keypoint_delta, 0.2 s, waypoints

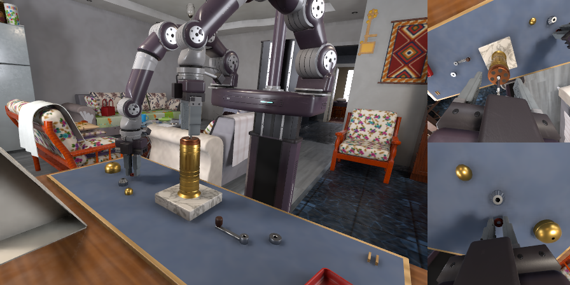R -272 304 728, 0 100 0, -99 0 15, 20. L -59 109 581, 0 100 0, -37 0 93, 72. Base. Camera 344, 1 25 97, 100 -5 0

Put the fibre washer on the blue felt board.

R501512500493500501503500499 L502528501500500498500500498 B500500500
